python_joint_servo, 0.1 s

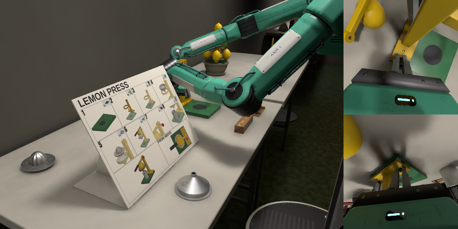R joints 66 9 -90 44 -75 81 68, 645 -29 43, -40 31 -86, -62 -79 0, 9. L joints 36 18 -39 75 59 -75 -52, 655 81 43, 9 -51 -86, -99 -17 0, 9. Torso joints 800. Base. Camera 158 1221 500, 38 -84 -39, -91 -41 0
right.servo_j([1.156, 0.150, -1.563, 0.760, -1.305, 1.407, 1.188])
right.gripper.move(0.009)
left.servo_j([0.627, 0.316, -0.686, 1.312, 1.022, -1.310, -0.911])
left.gripper.move(0.009)
torso.move(0.800)
base.move(0.000, 0.000, 0.000)

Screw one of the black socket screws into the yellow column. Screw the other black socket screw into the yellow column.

right.servo_j([1.124, 0.316, -1.546, 1.039, -1.337, 1.129, 1.700])
right.gripper.move(0.000)
left.servo_j([0.763, 0.272, -0.767, 1.093, 1.193, -1.469, -1.403])
left.gripper.move(0.000)
